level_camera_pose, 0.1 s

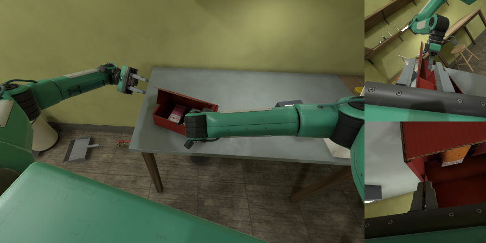R 109 530 438, 32 66 68, -90 -3 44, 3. L -154 434 526, 82 -13 -55, -29 74 -61, 37. Base. Head 18 51. Camera 643, 0 78 62, 100 0 0
R527633360532566568410497544003 L461608381582487445471574439037 B500500500 E500500

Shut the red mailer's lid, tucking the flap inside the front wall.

R527633360532566568411498545005 L462608382581482445473572436034
